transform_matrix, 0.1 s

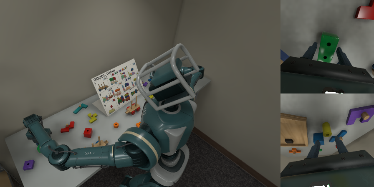R 355 -566 73, 15 -54 -83, 96 28 0, 49. L 598 365 32, 0 0 -100, -82 -58 0, 65. Base. Camera -111 532 938, 37 -65 -66, -83 -55 8
right matrix: -0.230 0.961 0.155 0.355 0.796 0.277 -0.538 -0.566 -0.560 0.000 -0.828 0.073; gripper: 0.049
left matrix: 0.579 -0.816 0.002 0.598 -0.816 -0.579 -0.005 0.365 0.005 0.001 -1.000 0.032; gripper: 0.065
base: 0.000 0.000 0.000

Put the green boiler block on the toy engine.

left gripper: 0.035
